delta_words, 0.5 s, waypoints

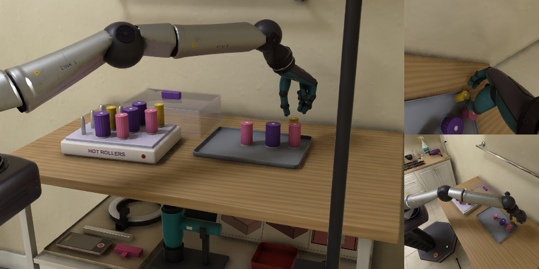R 239 398 1293, 0 100 0, 86 0 51, 35, tips 15 22 124, 24 72 125, 7 72 125, -10 40 66, -21 39 59. Base. Camera 488, -1 34 94, 100 2 0

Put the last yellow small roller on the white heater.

R left 1 down 34 near 3 close 1t500500500i500500500m500500500r500500500l500500500 B500500500
